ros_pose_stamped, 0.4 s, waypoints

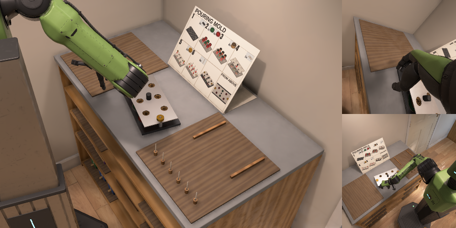R 305 -366 107, -2 0 -100, 85 -53 -1, 44, tips 15 17 124, 24 76 126, 6 77 125, -10 40 66. Base. Camera -946 -199 1120, 68 -25 -69, -33 -94 1
pose: {position: {x: 0.3050, y: -0.3658, z: 0.1073}, orientation: {x: -0.875, y: -0.484, z: 0.008, w: 0.002}}
gripper: {position: 0.0441}
thumb: {thumb_x: 0.0146, thumb_y: 0.0172, thumb_z: 0.1243}
index: {index_x: 0.0235, index_y: 0.0760, index_z: 0.1255}
middle: {middle_x: 0.0059, middle_y: 0.0767, middle_z: 0.1254}
ring: {ring_x: -0.0100, ring_y: 0.0399, ring_z: 0.0659}
base: {forward: 0.0000, left: 0.0000, turn_left: 0.000}

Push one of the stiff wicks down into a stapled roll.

pose: {position: {x: 0.3022, y: -0.3581, z: 0.1058}, orientation: {x: -0.857, y: -0.516, z: 0.004, w: -0.003}}
gripper: {position: 0.0446}
thumb: {thumb_x: 0.0143, thumb_y: 0.0165, thumb_z: 0.1242}
index: {index_x: 0.0245, index_y: 0.0767, index_z: 0.1252}
middle: {middle_x: 0.0058, middle_y: 0.0772, middle_z: 0.1254}
ring: {ring_x: -0.0100, ring_y: 0.0399, ring_z: 0.0661}
base: {forward: 0.0000, left: -0.0001, turn_left: 0.000}
